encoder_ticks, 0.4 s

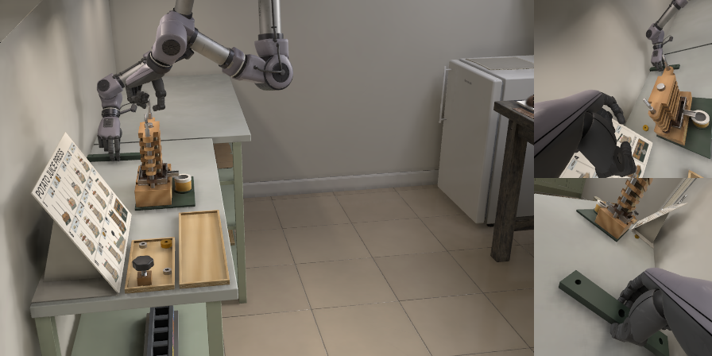R joints 1 20 62 64 -61 -95, 340 -340 16, 0 0 -100, 43 90 0, 29, tips 15 24 125, 22 68 126, 5 68 125, -11 40 66, -27 38 59. L joints -2 12 127 43 -97 -41, 395 217 321, 0 0 -100, -51 86 0, 17, tips 16 -24 109, 23 -69 110, 5 -43 75, -11 -40 66, -27 -38 60. Torso joints 710. Base. Camera 912 1734 757, -46 -80 -37, -86 51 -2
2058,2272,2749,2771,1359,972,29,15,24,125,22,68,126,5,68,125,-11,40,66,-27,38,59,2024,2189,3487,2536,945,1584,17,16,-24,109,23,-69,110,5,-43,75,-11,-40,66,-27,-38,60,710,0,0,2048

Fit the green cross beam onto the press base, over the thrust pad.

2051,2273,2765,2768,1356,982,12,18,53,115,21,55,121,5,57,120,-11,40,63,-27,38,56,2020,2196,3486,2541,952,1584,17,16,-24,108,23,-69,109,5,-43,75,-11,-40,66,-27,-38,60,710,0,0,2048
